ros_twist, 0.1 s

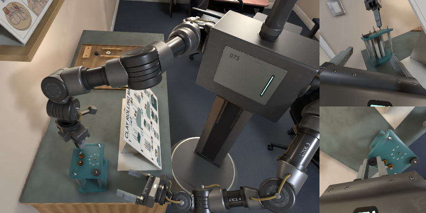R 607 -402 186, 1 0 -100, 1 100 0, 24. L 600 -182 121, 29 -96 0, -83 -25 -50, 110. Base. Camera 808 41 920, -56 -31 -77, -56 83 7

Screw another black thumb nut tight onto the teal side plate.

right_twist: {linear: {x: 0.003, y: 0.000, z: -0.018}, angular: {x: 0.00, y: 0.00, z: 0.00}}
right_gripper: {position: 0.000}
left_twist: {linear: {x: 0.000, y: 0.000, z: 0.000}, angular: {x: 0.00, y: 0.00, z: 0.00}}
left_gripper: {position: 0.110}
cmd_vel: {linear: {x: 0.000, y: 0.000}, angular: {z: 0.00}}
